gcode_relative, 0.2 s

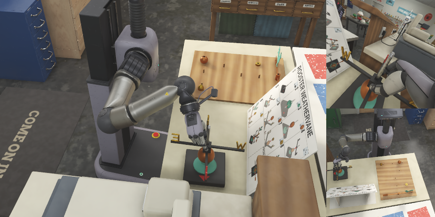R 421 -469 931, 44 -3 -90, 10 -99 8, 15, tips 14 20 104, 12 56 106, 6 38 53, -8 36 47. Base. Camera 486 -1252 1799, -19 71 -67, 97 25 -1

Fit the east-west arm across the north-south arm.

G91 G1 X0.0 Y0.0 Z0.0 A0.0 B0.0 C0.0 S19.9
M100 (thumb) -0.1 -4.2 0.1
M100 (index) -0.2 5.8 -0.3
M100 (middle) 0.0 -0.5 1.0
M100 (ring) 0.0 -0.5 1.0
